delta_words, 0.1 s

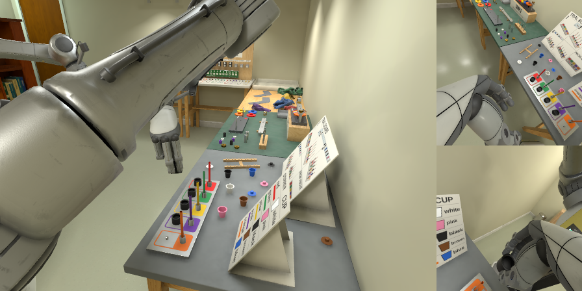R -104 301 564, 9 100 1, 14 -1 -99, 26, tips 15 28 134, 26 70 135, 7 71 135, -11 46 61. L -394 239 838, 31 72 -63, -40 -50 -77, 47, tips 13 -19 134, 26 -82 136, 7 -82 136, -11 -43 71. Base. Camera 579, 1 40 92, 100 -1 0

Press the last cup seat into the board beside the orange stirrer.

R left 38 down 37 away 14 tipaway 0 close 15t501512498i499494499m500496499r500499502 L right 0t500501500i500500500r500500500 B500500500
